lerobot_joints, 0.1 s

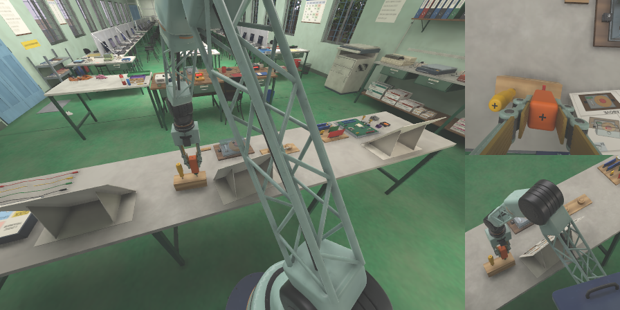R joints -18 37 111 0 32 23, 706 215 185, 0 0 -100, -10 -100 0, 41. Torso joints 155. Camera 59 186 810, 70 -22 -68, -29 -96 0
{"j1.pos": -17.7, "j2.pos": 36.6, "j3.pos": 111.4, "j4.pos": -0.2, "j5.pos": 32.2, "j6.pos": 23.5, "grip.pos": 23, "t1.pos": 155.0}

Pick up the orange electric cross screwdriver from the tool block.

{"j1.pos": -17.7, "j2.pos": 35.6, "j3.pos": 111.2, "j4.pos": -0.2, "j5.pos": 33.4, "j6.pos": 23.5, "grip.pos": 18, "t1.pos": 155.0}
